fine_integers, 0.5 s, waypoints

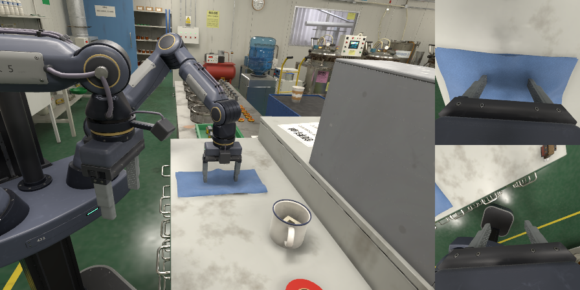R 460 -10 173, 0 0 -100, 42 -91 0, 75. L 433 361 14, 0 0 -100, 73 69 0, 90. Camera 790 -213 456, -50 75 -43, 82 57 6
46001,-1039,17269,30663,6833,-17,7460,43314,36076,1409,12399,28844,10,8984

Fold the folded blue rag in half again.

46023,-1046,17260,30663,6833,-19,7460,41432,34295,1223,12383,28844,-10,9046
